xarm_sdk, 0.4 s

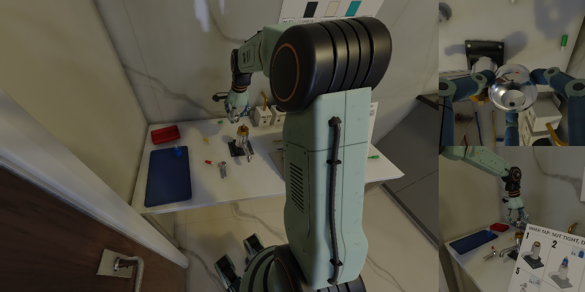R 506 -193 192, 17 -6 -98, 65 -74 15, 49, tips 0 -32 146, 29 17 146, -28 16 146. Base. Camera 43 169 632, 57 -35 -74, -52 -85 0
arm.set_servo_cartesian([505.8, -193.4, 191.7, 171.1, -4.9, 42.1])
arm.set_gripper_position(294)
arm.move_thumb(0.0, -31.8, 145.7)
arm.move_index(29.1, 17.0, 146.2)
arm.move_middle(-27.9, 16.3, 145.7)
base.move(0.0, 0.0, 0.0)

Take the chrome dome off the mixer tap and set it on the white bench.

arm.set_servo_cartesian([569.9, -165.8, 112.7, 168.6, -8.5, 38.4])
arm.set_gripper_position(205)
arm.move_thumb(0.0, 1.2, 129.1)
arm.move_index(-10.4, -8.4, 118.2)
arm.move_middle(10.7, -5.1, 119.8)
base.move(0.0, -0.1, 0.0)
